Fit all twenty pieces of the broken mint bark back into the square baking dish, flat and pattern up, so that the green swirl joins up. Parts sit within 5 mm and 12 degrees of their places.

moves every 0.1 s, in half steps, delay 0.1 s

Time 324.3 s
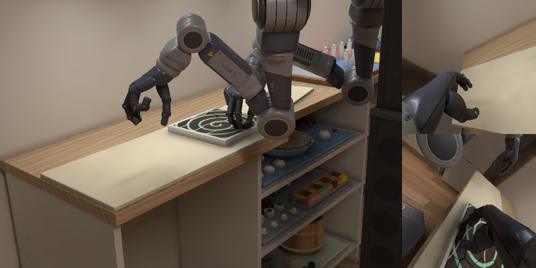C520 R525620609499600499432498427036t514521625i523571626m506572625r490543556l478541551e610603629 L467597549499600501596501471051t515487624i524420625m507420625r490460566l478461560e541600557

hold
hold
hold
Rt502509498
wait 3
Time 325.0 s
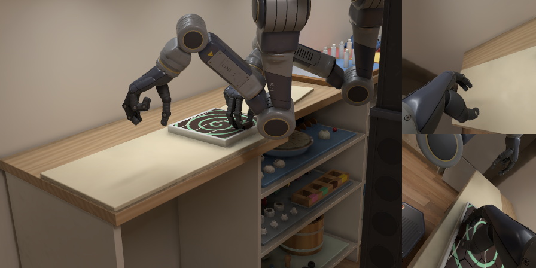C520 R525620608499600499432498427036t515521624i523571626m506572625r490543556l478541551e610603629 L467597549499600501596501471051t515487624i524420625m507420625r490460566l478461560e541600557

R501500502500498500500
hold
R503502500
hold
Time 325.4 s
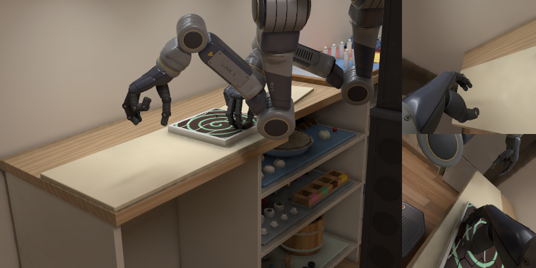C520 R525620609499600499432498426036t515521624i523571626m506572625r490543556l478541551e610603629 L467597549499600501596501471051t515487624i524420625m507420625r490460566l478461560e541600557

hold
R502500499
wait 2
Rt500509499
hold
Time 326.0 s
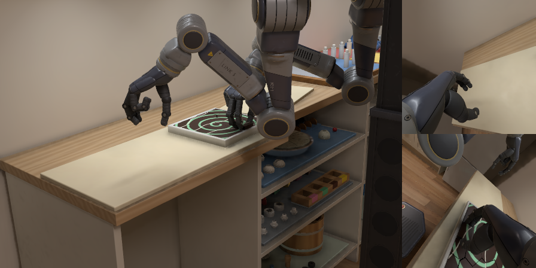C520 R525621609499600499432498426036t515521624i523571626m506572625r490543556l478541551e610603629 L467597549499600501596501471051t515487624i524420625m507420625r490460566l478461560e541600557

hold
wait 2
R502500499
R500502497
hold
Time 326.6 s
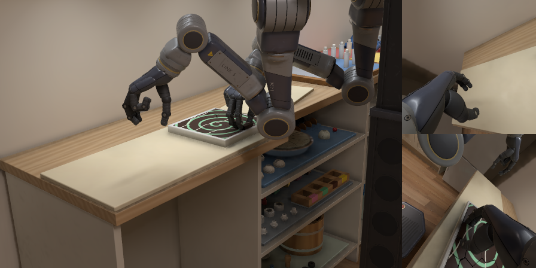C520 R525621609499600499432498426036t515520625i523571626m506572625r490543556l478541551e610603629 L467597549499600501596501471051t515487624i524420625m507420625r490460566l478461560e541600557

hold
Rt500507499i500496499m500498500
Rt500502500i500499500m500499500
Rt500499500i500501500m500501500
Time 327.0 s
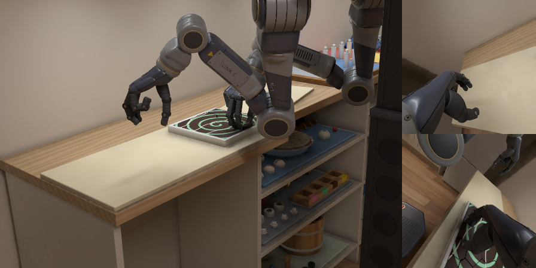C520 R525621609499600499432498426036t515520625i524571626m506572625r490543556l478541551e610603629 L467597549499600501596501471051t515487624i524420625m507420625r490460566l478461560e541600557

Rt500498500i500502500m500502500
Rt500496500i500503500m500503500
Rt500495500i500504500m500504500
Rt500494500i500505500m500504500r500498504l500499504
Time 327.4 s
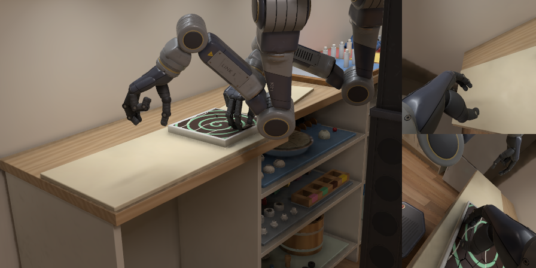C520 R525621609499600499432498426043t515517625i524575626m506575625r490543556l478541551e610603629 L467597549499600501596501471051t515487624i524420625m507420625r490460566l478461560e541600557

Rr500499504l500499503
Rr500498507l501498506
Rl500500503
Rr500500504l500500503
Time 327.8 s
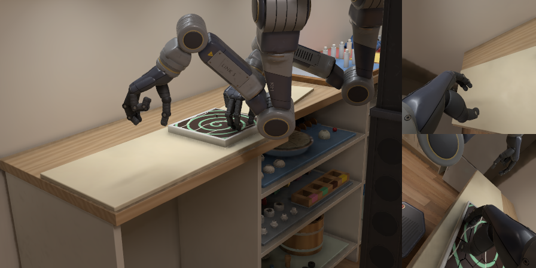C520 R525621609499600499432498426050t515514625i524578626m506578625r490540563l478540556e610603629 L467597549499600501596501471051t515487624i524420625m507420625r490460566l478461560e541600557

Rt501500500r500500502l500500502
Rr500500502
hold
Rt501501499r500500502l501500501
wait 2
R502490499t499501501
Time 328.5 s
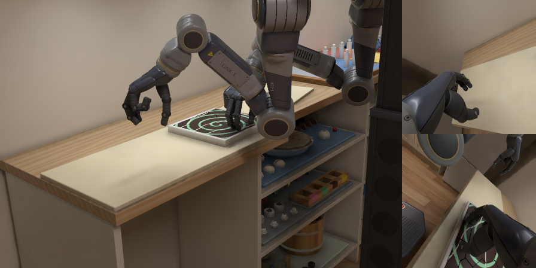C520 R525621609499600499432498426049t516515624i524578626m506578625r490541566l479540559e610603629 L467597549499600501596501471051t515487624i524420625m507420625r490460566l478461560e541600557

R502478499l500499501
R500464500
R501454502
R505446506500502500500
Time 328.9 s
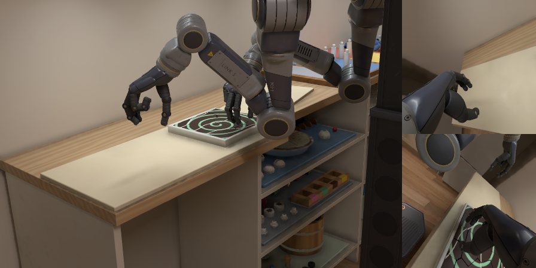C520 R525614609499600499432498426048t515515625i524578626m506578625r490540566l479539560e607601634 L467597549499600501596501471051t515487624i524420625m507420625r490460566l478461560e541600557

R513444512500506500500t500496500i500504500m500504500 Lt500504500i500496500m500495500
R528446526500510500500m500505500
R541450539500512500500m500503500 Li500496500
R550458549498516501500t500493500i500507500m500507500 Lt500506500i500493500m500494500
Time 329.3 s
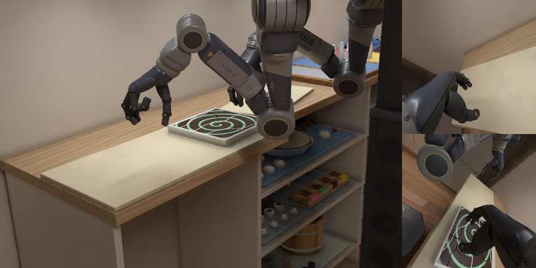C520 R530602615498600499428498431055t515512625i524582626m506582625r490540566l479539560e607599638 L467597549499600501596501471059t515490624i524417625m507416625r490460566l478461560e541600557

R555466558500518500500t500496500i500504500m500503500e536500499 Lt500504500i500496500m500497500
R557474564499520498500t500490500i500510500m500510500e537500497 Lt500509500i500491500m500491500
R559478566499520498500t500495500i500504500m500504500e543496501 Lt500504500i500497500m500497500
R560482567502520499500t500489500i500511500m500511500e556486513 Lt500510500i500490500m500490500
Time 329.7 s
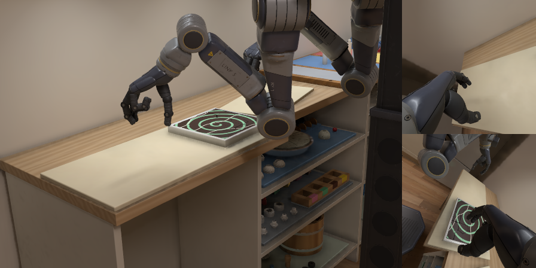C520 R543596628497600498418497443072t515503625i524591626m506591625r490540566l479539560e616599637 L467597549499600501596501471074t515498625i524408625m507408625r490460566l478461560e541600557

R558488569502520499500t500494500i500505500m500506500e571476521 Lt500504500i500496500m500496500
R557490564500520500500t500489499i500510500m500512500e574474519 Lt500510499i500490499m500489500
R555490558500520500500t500494499m500506499e569474513 Lt500504500i500496500m500495500
R543490545499516498500t501492498i500506499m500508500e556474510 Lt500509499i500492499m500491500
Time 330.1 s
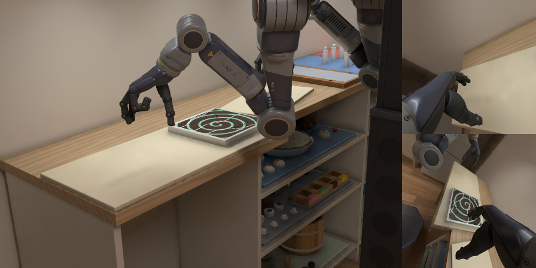C520 R555593643497600499410497456094t514492624i524602625m506602625r490540566l479539560e632594640 L467597549499600501596501471093t515507624i524399625m507399625r490460566l478461560e541600557

R529494531500510497500i500504499e540476510 Lt500505499i500496500
R513496512502504499500e522486507 Li500497499
R504498502e508494504
hold
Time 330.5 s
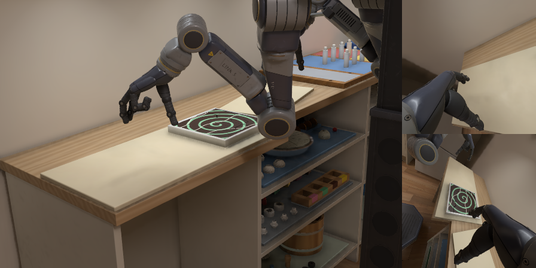C520 R559592647498600499408497460096t515488623i524606624m506606626r490540566l479539560e638591641 L467597549499600501596501471096t515512623i524395624m507394625r490460566l478461560e542600557

hold
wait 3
R499498496
hold
hold
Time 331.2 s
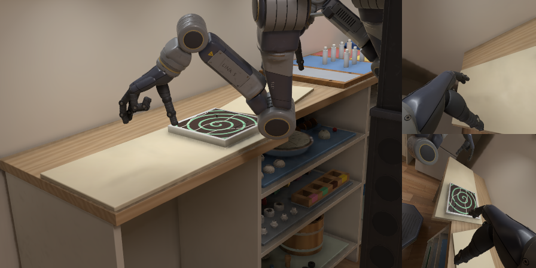C520 R559592647498600499408498460096t515488623i524606624m506606626r490540566l479539560e637591641 L467597549499600501596501471096t515512623i524394624m507394625r490460566l478461560e542600557

hold
hold
hold
hold
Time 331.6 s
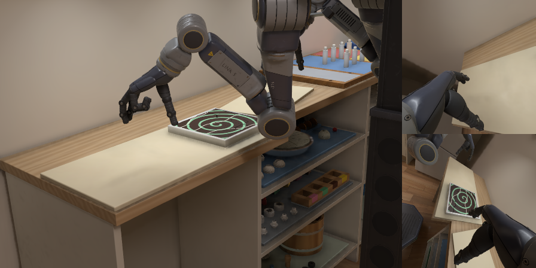C520 R559592647498600499408498460096t515488623i524606624m506606626r490540566l479539560e637591641 L467597549499600501596501471096t515512623i524394624m507394625r490460566l478461560e542600557

hold
hold
hold
hold
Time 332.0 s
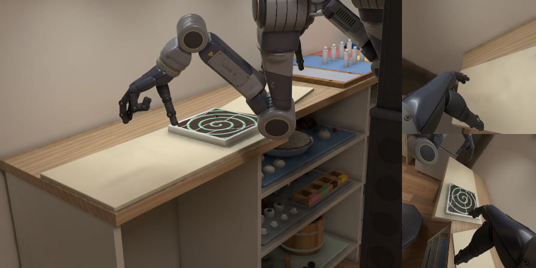C520 R559592647498600499408498460096t515488623i524606624m506606626r490540566l479539560e637591641 L467597549499600501596501471096t515512623i524394624m507394625r490460566l478461560e542600557

done
